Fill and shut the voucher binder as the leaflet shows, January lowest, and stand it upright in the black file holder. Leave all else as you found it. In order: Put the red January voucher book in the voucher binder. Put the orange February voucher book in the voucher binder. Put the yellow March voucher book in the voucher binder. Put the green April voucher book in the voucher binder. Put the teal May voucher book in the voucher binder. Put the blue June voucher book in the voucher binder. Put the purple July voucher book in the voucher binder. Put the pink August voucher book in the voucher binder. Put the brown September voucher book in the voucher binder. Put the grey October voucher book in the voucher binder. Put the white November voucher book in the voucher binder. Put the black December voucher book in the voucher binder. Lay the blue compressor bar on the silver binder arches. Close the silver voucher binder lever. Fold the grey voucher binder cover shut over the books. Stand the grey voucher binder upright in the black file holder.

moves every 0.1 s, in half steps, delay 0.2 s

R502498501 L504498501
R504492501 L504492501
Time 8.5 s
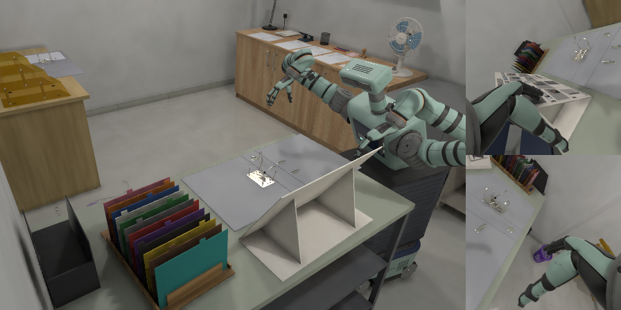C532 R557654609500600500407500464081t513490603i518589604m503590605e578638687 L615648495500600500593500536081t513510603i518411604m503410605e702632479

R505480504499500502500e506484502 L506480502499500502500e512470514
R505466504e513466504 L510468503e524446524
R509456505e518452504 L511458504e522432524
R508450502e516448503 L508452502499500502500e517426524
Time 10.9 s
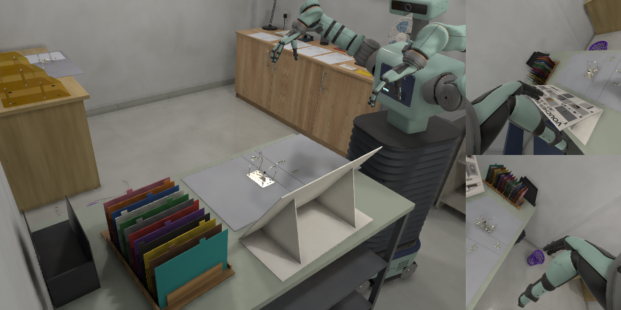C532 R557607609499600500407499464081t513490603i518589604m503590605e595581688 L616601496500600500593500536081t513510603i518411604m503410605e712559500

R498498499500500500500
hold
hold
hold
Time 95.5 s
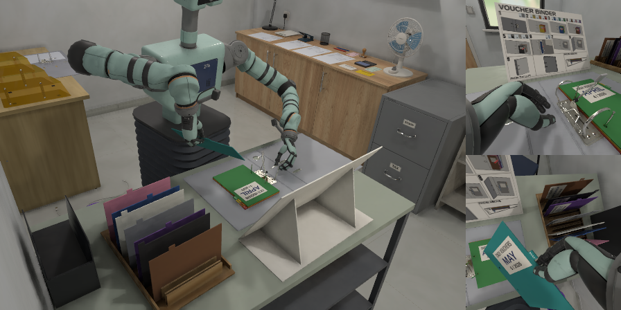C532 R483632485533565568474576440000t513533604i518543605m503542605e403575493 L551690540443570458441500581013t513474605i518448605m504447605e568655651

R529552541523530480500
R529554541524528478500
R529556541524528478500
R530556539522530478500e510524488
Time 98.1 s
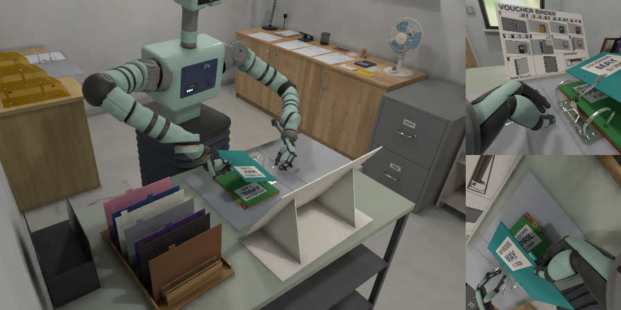C532 R502670506578521559483598487000t513533604i518543605m503542605e411594484 L551690540443570458441500581013t513474605i518448605m504447605e568655651

R516528509501496496500
R510524507501496498500
R501514504
R499506502
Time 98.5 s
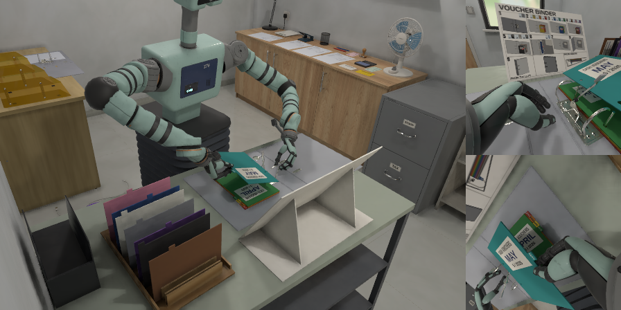C532 R504673507578520560485598488000t513533604i518543605m503542605e414597483 L551690540443570458441500581013t513474605i518448605m504447605e568655651

R500502500
R499502502
R497502503
R499502502
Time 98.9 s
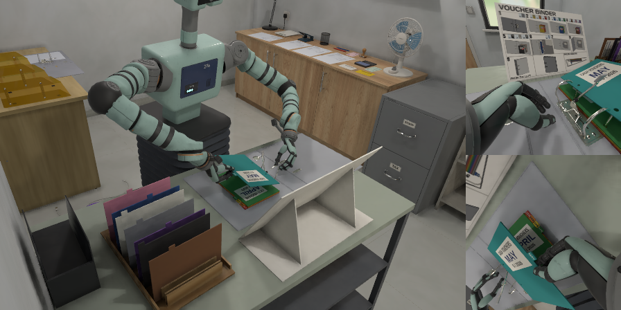C532 R504676507577519561485598488000t513533604i518543605m503542605e415599483 L551690540443570458441500581013t513474605i518448605m504447605e568655651

R500502500
R498502499
R497504503e496516499
R499508504499500502500
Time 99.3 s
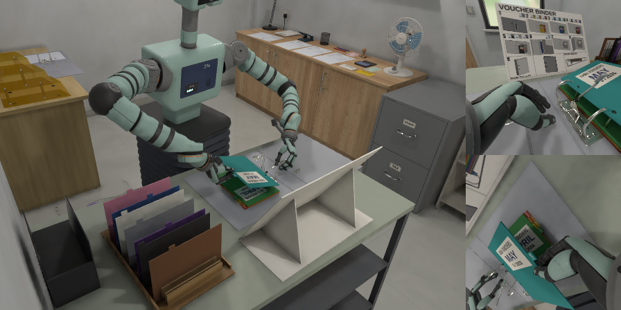C532 R504677507577519561485598488000t513533604i518543605m503542605e415600482 L551690540443570458441500581013t513474605i518448605m504447605e568655651

R499514502497500503500
R499518502497500503500
R501516503497500503500
R501510504
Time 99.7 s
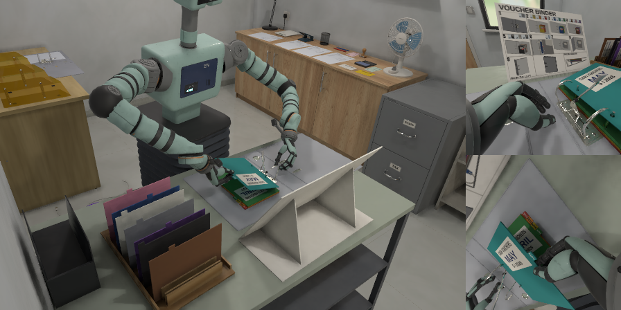C532 R504680507577521560484598487000t513533604i518543605m503542605e416602482 L551690540443570458441500581013t513474605i518448605m504447605e568654651

hold
hold
hold
R501504504491500514500t500509497i499494498m501497499
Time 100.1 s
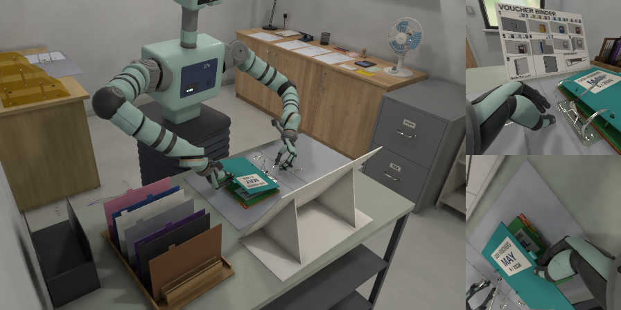C532 R504683507577523560482597486000t513533604i518543605m503542605e417602482 L551690539443570458441500581013t513474605i518448605m504447605e568654651

R503510505481500526500t500501500i500499500m500499500
R501512503476498528500t500499500i500501500m500501500
R500512500476494530500t500499500i500502500m500501500
R501510498476486528500t500498499i500503499m500502499
